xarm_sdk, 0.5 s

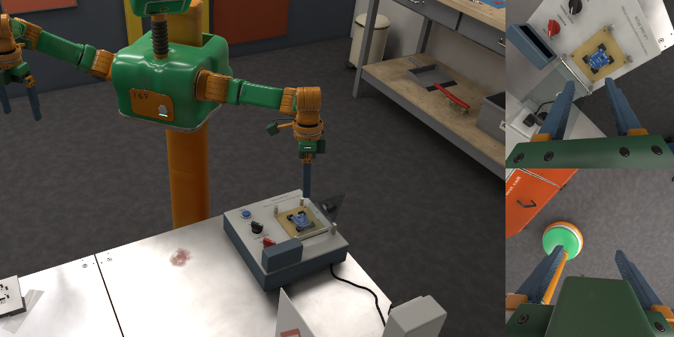R 347 -252 284, 0 0 -100, 0 -100 0, 80. L 277 487 201, 11 11 -99, -97 -22 -13, 46. Camera 1234 626 986, -76 -22 -61, -31 95 4
right.set_servo_cartesian([346.6, -251.6, 284.2, 179.9, 0.1, 0.0])
right.set_gripper_position(850)
left.set_servo_cartesian([277.1, 487.0, 200.8, -172.4, 4.9, -76.7])
left.set_gripper_position(492)

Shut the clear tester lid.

right.set_servo_cartesian([346.4, -251.6, 284.2, 180.0, 0.0, 0.0])
left.set_servo_cartesian([280.9, 491.0, 218.9, -168.7, 3.4, -60.7])
